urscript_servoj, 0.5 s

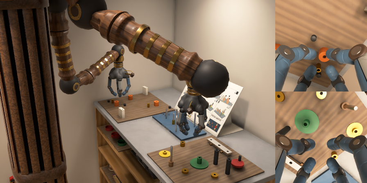R joints 59 69 -114 115 61 -79 -27, 540 -235 161, 0 0 -100, 0 100 0, 40, tips 0 -30 179, 30 0 179, 0 30 179, -30 0 179. L joints 77 6 -50 106 6 -110 47, 492 484 100, 0 -1 -100, -29 -96 1, 33, tips 0 26 179, 26 0 178, 0 -26 179, -27 0 179. Torso joints 603. Base. Camera -222 -1219 826, 41 83 -36, 89 -45 -1
servoj([1.0345, 1.2087, -1.9905, 2.0055, 1.0560, -1.3719, -0.4694]) # right
rq_move(203) # right
set_thumb([0.000, -0.030, 0.179]) # right
set_index([0.030, 0.000, 0.179]) # right
set_middle([0.000, 0.030, 0.179]) # right
set_ring([-0.030, 0.000, 0.179]) # right
servoj([1.3495, 0.1112, -0.8707, 1.8551, 0.1007, -1.9245, 0.8285]) # left
rq_move(212) # left
set_thumb([0.000, 0.026, 0.179]) # left
set_index([0.026, 0.000, 0.178]) # left
set_middle([0.000, -0.026, 0.179]) # left
set_ring([-0.027, 0.000, 0.179]) # left
set_torso([0.603])
set_base([0.000, 0.000, 0.0000])

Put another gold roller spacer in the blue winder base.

servoj([1.0341, 1.2086, -1.9905, 2.0045, 1.0562, -1.3720, -0.4699]) # right
rq_move(204) # right
set_index([0.029, 0.000, 0.179]) # right
set_middle([0.000, 0.029, 0.179]) # right
set_ring([-0.029, 0.000, 0.179]) # right
servoj([1.4175, 0.1307, -0.8156, 1.7749, 0.0975, -1.8607, 0.5644]) # left
set_middle([0.000, -0.027, 0.178]) # left
set_base([0.000, 0.000, -0.0002])
